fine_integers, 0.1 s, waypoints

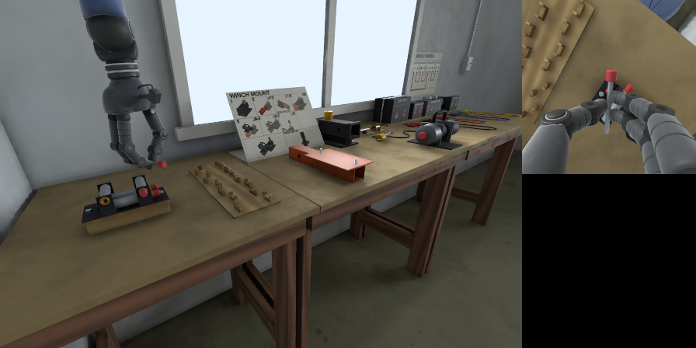R 775 233 149, 2 -3 -100, -66 75 -4, 2, tips 0 -13 176, 15 12 177, -15 11 178. Camera 177 155 311, 88 -30 -37, -34 -94 -5
77512,23306,14875,-11008,29282,-561,175,0,-1296,17579,1517,1154,17747,-1517,1104,17780

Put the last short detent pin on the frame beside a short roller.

70854,27381,13961,-7343,30569,-232,0,0,674,16567,1517,-398,17083,-1517,-533,17040
